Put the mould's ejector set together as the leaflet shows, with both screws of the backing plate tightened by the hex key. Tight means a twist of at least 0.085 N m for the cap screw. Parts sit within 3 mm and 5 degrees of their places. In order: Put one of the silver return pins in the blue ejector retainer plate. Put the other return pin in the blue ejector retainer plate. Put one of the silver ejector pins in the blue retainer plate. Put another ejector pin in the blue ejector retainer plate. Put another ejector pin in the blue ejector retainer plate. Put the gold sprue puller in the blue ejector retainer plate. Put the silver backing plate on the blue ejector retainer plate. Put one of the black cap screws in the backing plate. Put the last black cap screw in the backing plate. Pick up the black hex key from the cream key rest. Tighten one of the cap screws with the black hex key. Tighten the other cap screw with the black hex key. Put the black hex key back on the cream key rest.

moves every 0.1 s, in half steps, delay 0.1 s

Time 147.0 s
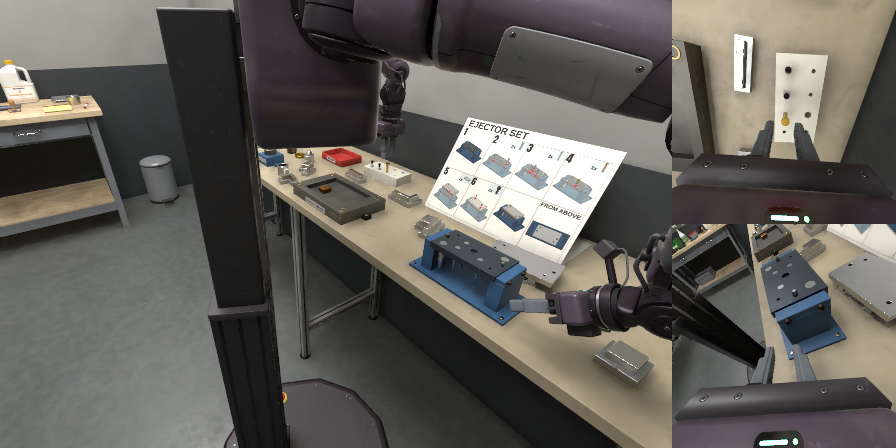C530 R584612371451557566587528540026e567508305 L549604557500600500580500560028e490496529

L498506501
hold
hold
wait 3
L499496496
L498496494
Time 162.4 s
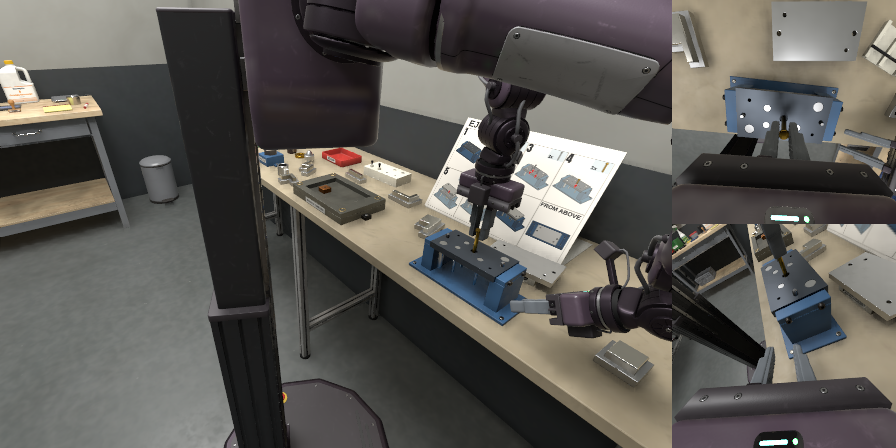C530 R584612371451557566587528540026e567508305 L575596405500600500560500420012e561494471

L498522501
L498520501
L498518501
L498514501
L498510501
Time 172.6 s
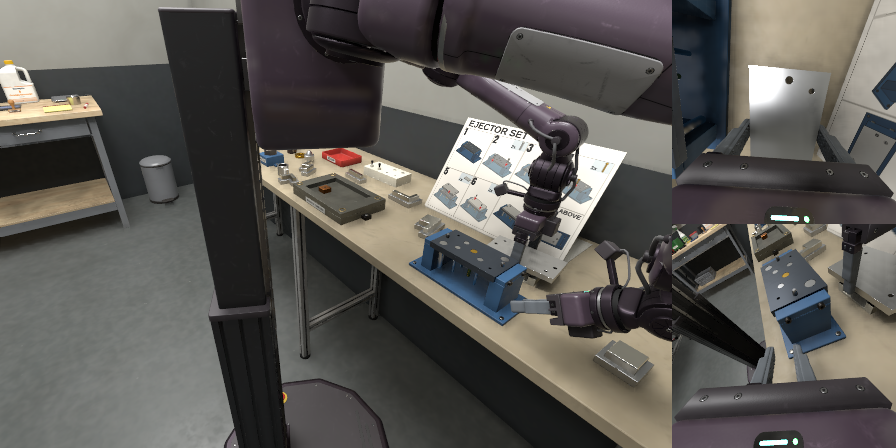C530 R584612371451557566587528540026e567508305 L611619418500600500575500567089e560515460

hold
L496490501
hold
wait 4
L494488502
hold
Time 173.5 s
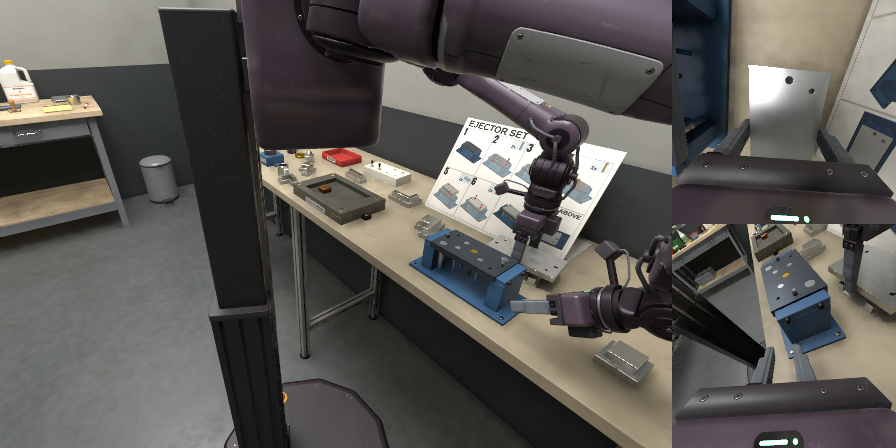C530 R584612371451557566587528540026e567508305 L611619418500600500575500567089e560514460

hold
hold
L497488503
L494484502
L494480502
L496474501
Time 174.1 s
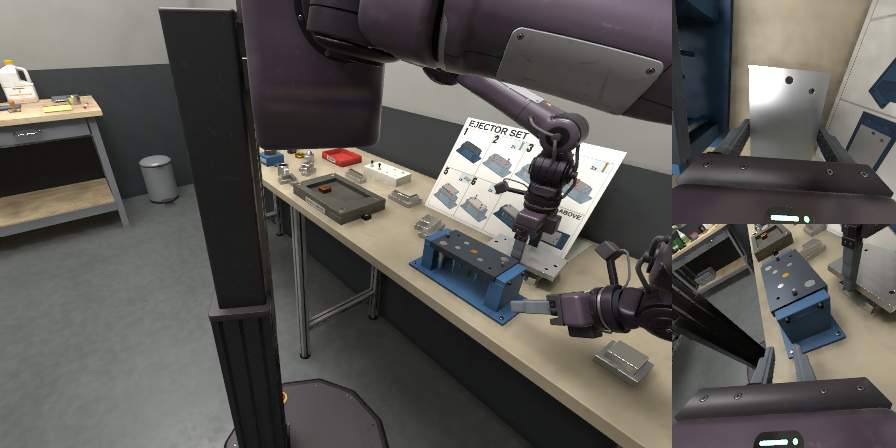C530 R584612371451557566587528540026e567508305 L610618418500600500575500567089e560514461

L496470501
L496466501
L496462501
L496456499e506478500
L496454499e505478502
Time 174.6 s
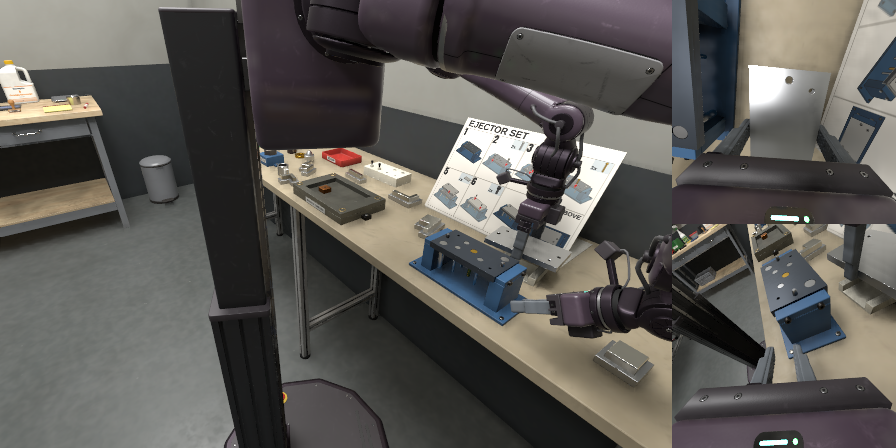C530 R584612371451557566587528540026e567508305 L610611418500600500575500567089e560511463

L494454502e507478502
L492456503e504482505
L492458501e505482502
L487460498500502500500e503480503
L481460494e502474506
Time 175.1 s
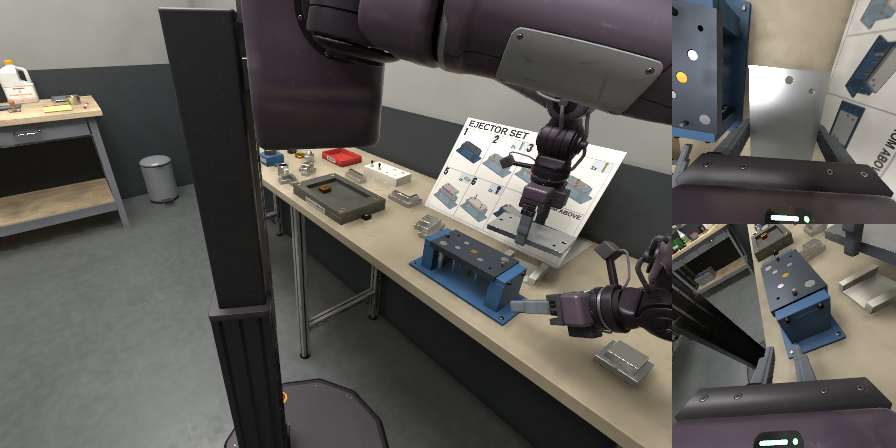C530 R584612371451557566587528541026e567508305 L610602418500600500575500566089e561506467

L471468491e502470506
L465478491500502500500e500476506
L463486492500504500500
L462488490
L461490491500502500500
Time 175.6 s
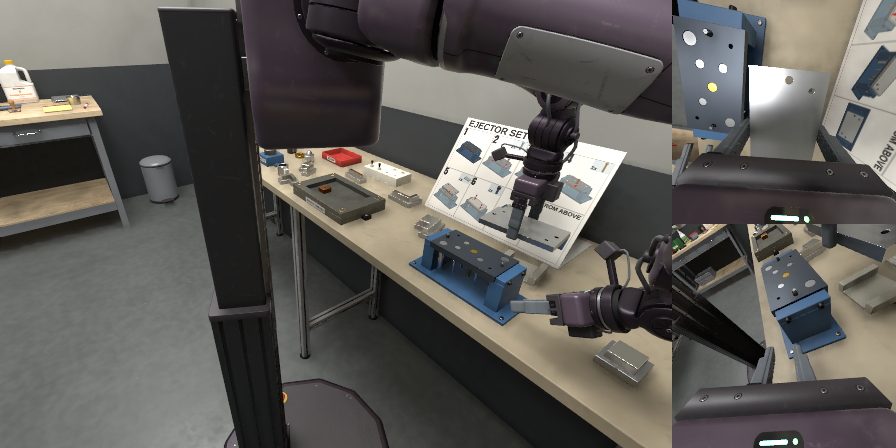C530 R584612371451557566587528541026e567508305 L602597415500600500576500565089e561500470

L463490492498504501500
L463490492498504501500
L462490490
L461490491500502500500
L461490493500504500500
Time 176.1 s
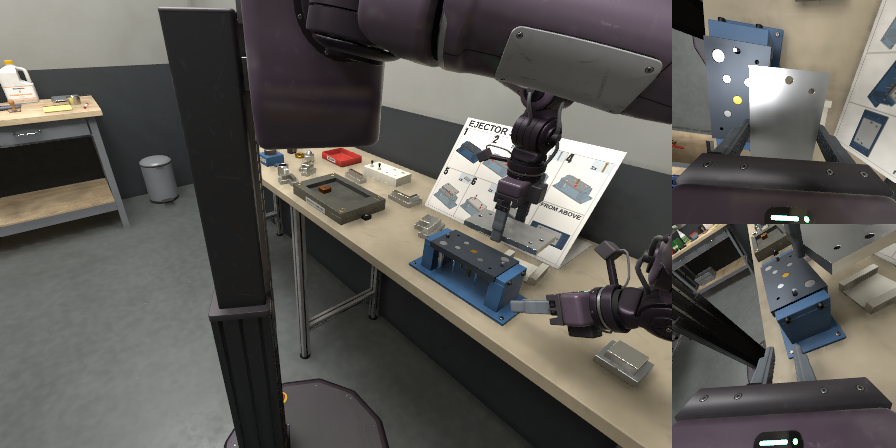C530 R584612371451557566587528541026e567508305 L593597412500600500578500563089e560501473

L463490492500504500500
L463492492500504500500
L462490490
L462490490500502500500e501498497
L464490489500504500500e502494495
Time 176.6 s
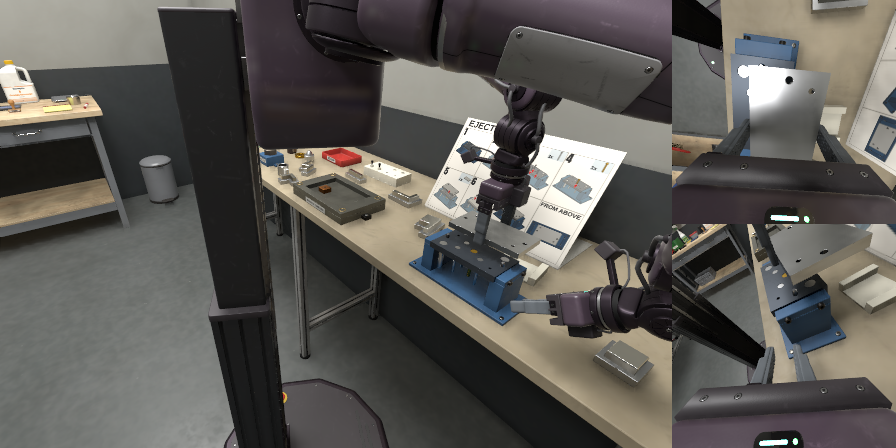C530 R584612371451557566587528540026e567508305 L583597409500600500580500561089e560502474

L465490491e501498497
L469490492500502500500e501496497
L475492494500502500500e502490495
L482494496e504484492
L484496497500502500500e504484492
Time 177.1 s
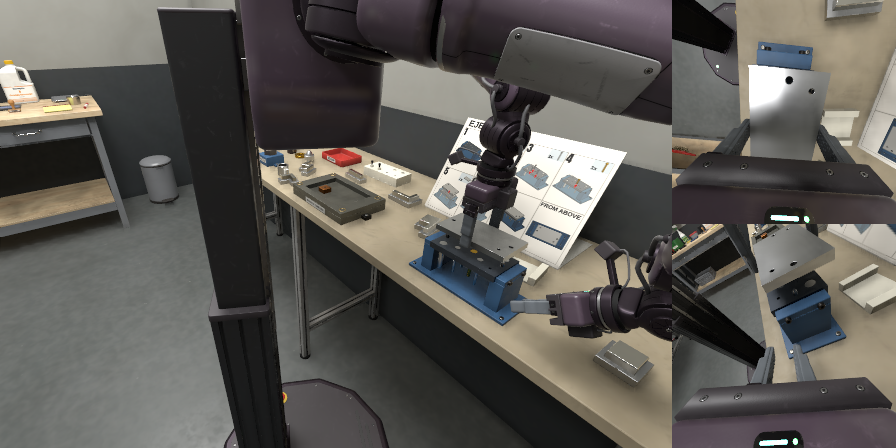C530 R584612371451557566587528540026e567508305 L576597406500600500581500558089e560502473

L489500500e503494490
L492500501e501504496
L496500501e501504496
L496498501e500500500
L496498501e500500500
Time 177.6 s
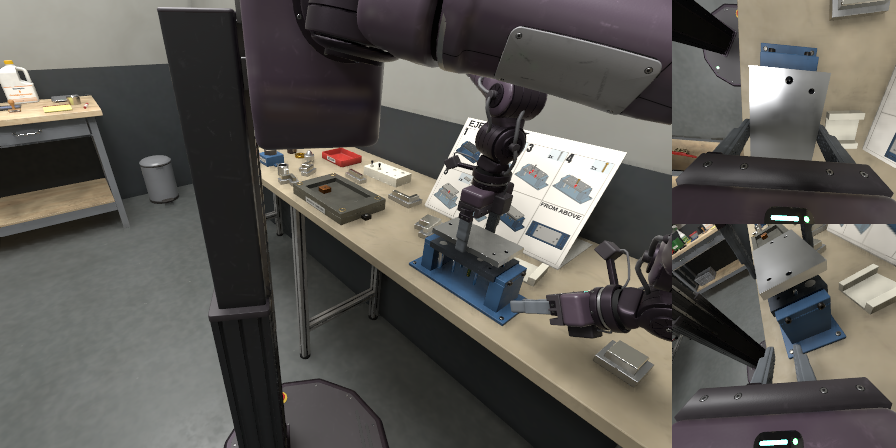C530 R584612371451557566587528540026e567508305 L574600406500600500582500558089e561501472

L496496501499500498500e500500500
L496496501e501496497
L497494503
hold
hold
hold
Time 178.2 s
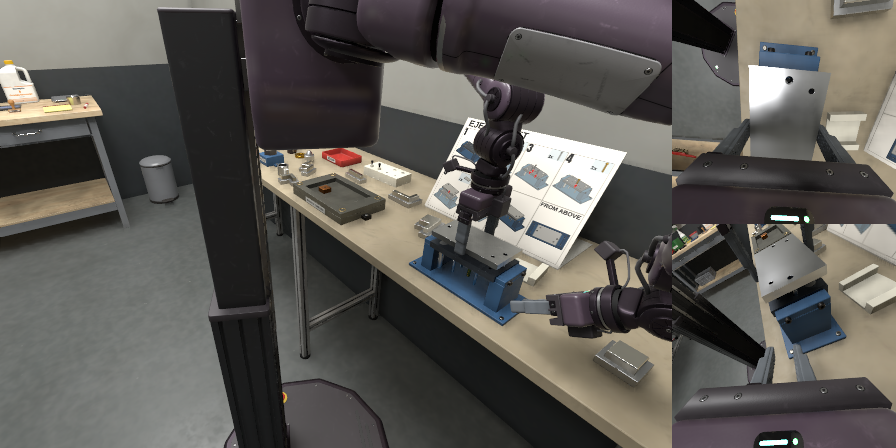C530 R584612371451557566587528540026e567508305 L574601406500600500582500558089e561501472

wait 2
L496492501
hold
L498494501
L497494499
hold
L498492501
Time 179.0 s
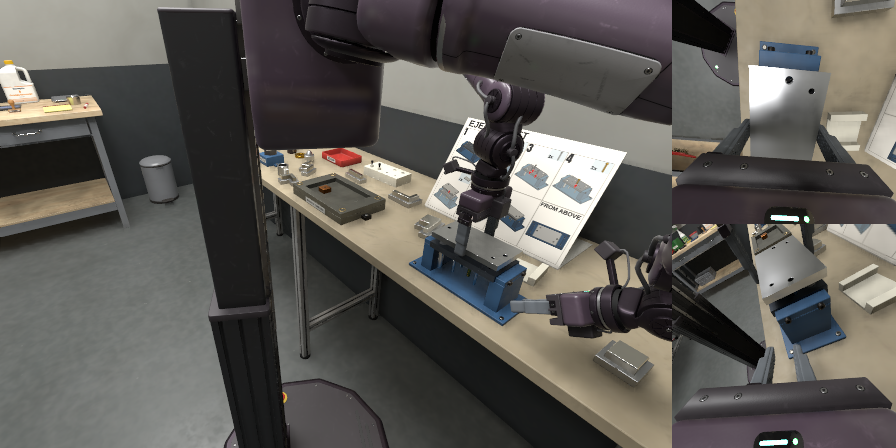C530 R584612371451557566587528540026e567508305 L574602406500600500582500558089e561502472

L499494503
L496494501
hold
hold
hold
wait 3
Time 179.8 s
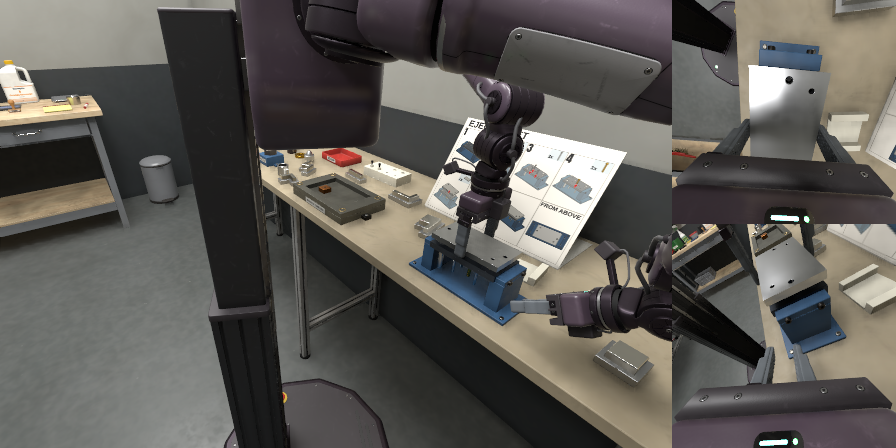C530 R584612371451557566587528540026e567508305 L574602406500600500582500558089e561502471

hold
hold
hold
hold
L498492501
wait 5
L497492503
L497494503
hold
L498494501
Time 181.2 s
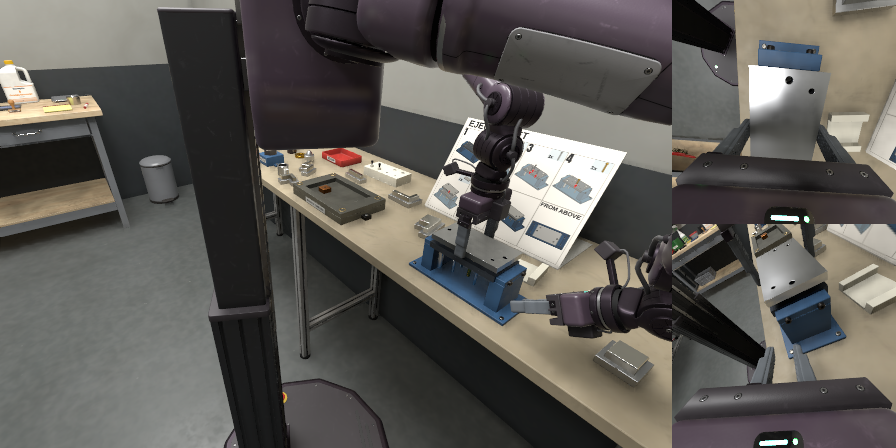C530 R584612371451557566587528540026e567508305 L574603406500600500582500558089e561502471

hold
L496494501
hold
L498492501
hold
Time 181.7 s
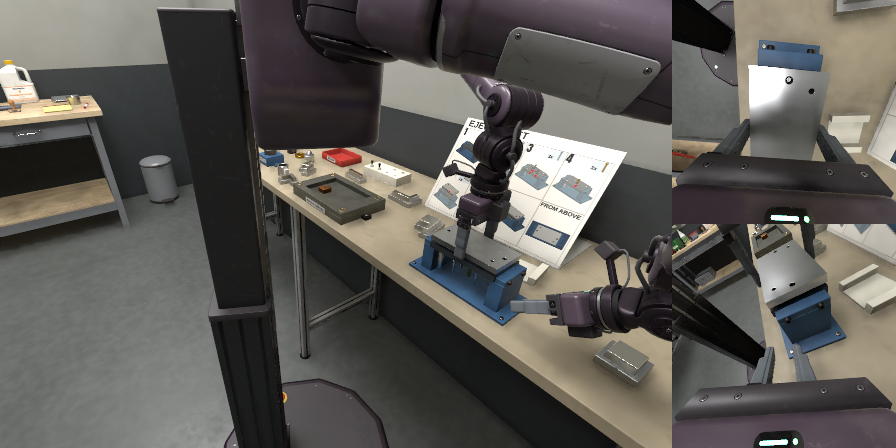C530 R584612371451557566587528540026e567508305 L574604406500600500581500558089e561503471

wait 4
L498492501
hold
L498494501
L498496501
L498496501
L498494501
L498494501
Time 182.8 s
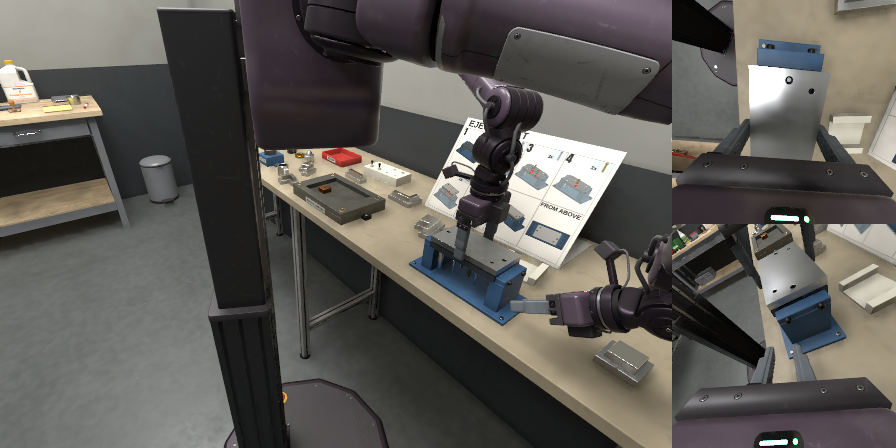C530 R584612371451557566587528540026e567508305 L574604406500600500581500558089e561503471

L498496501
L498498501
hold
hold
L498500501
hold
hold
hold
L498508501500500500514
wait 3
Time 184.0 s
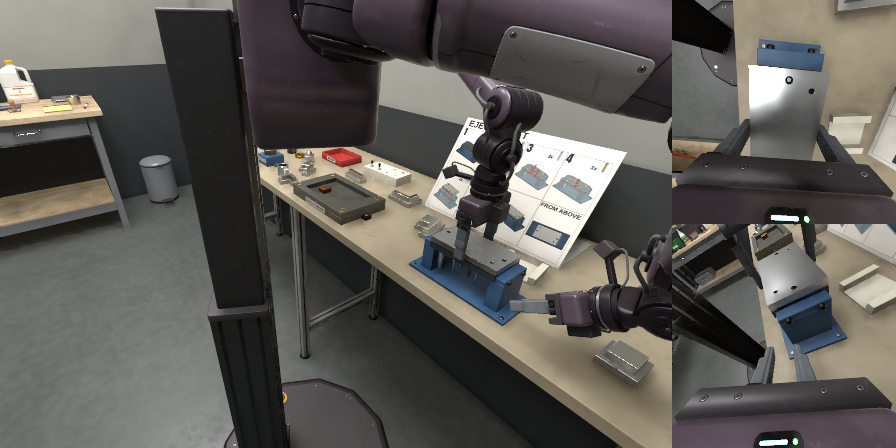C530 R584612371451557566587528540026e567508305 L574604406500600500581500558089e561504471

hold
hold
hold
hold
hold
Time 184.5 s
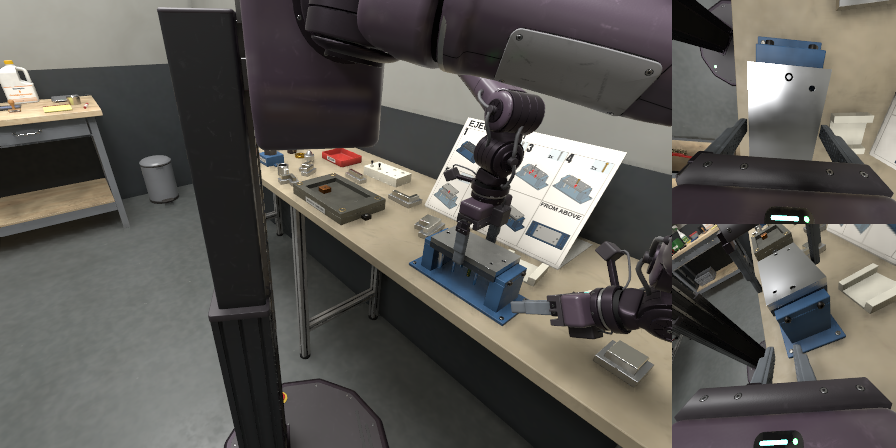C530 R584612371451557566587528540026e567508305 L575606405500600500582500558103e561504470

hold
hold
L498492501
L496484501
L496472501
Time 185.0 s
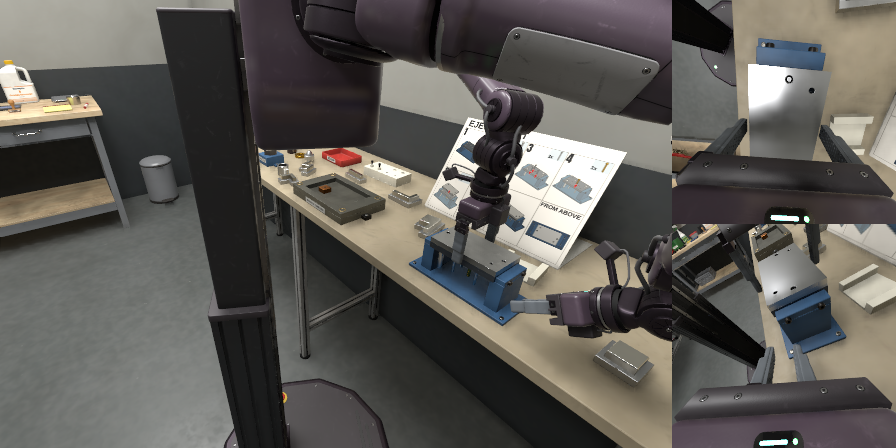C530 R584612371451557566587528540026e567508305 L574605405500600500582500558103e561504471

L495462504
L495456515
L493456528
L489472553e486476552
L484490576e477482568
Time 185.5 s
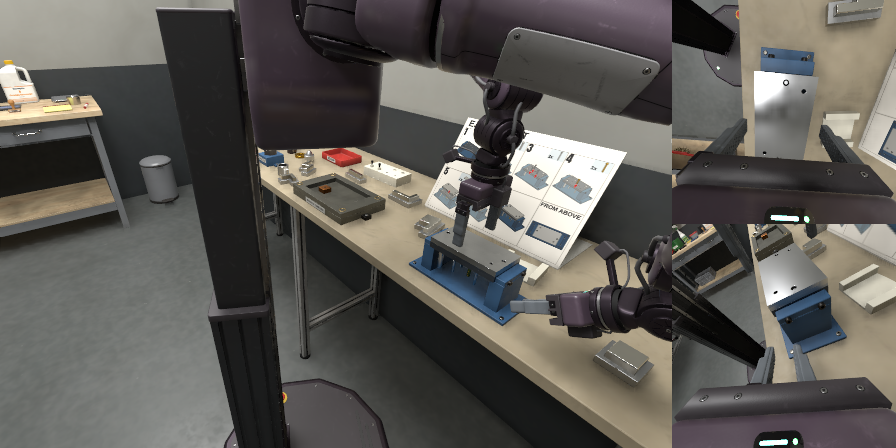C530 R584612371451557566587528540026e567508305 L573595408500600500581500558103e560499475

L482500591e468490577
L482502598e459492582
L479504601e452492581
L477504597500500500460e447488578
L477504597500500500460
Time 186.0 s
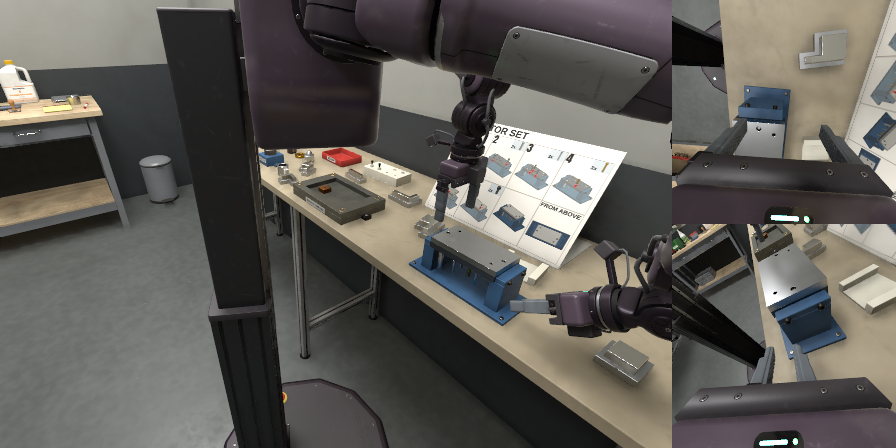C530 R584612371451557566587528541026e567508305 L569595433500600500581500558103e550495497

L480504598500498500460
L478502599
L476502600500500500460
L477502597500500500460e423490551
L477502597502500499460
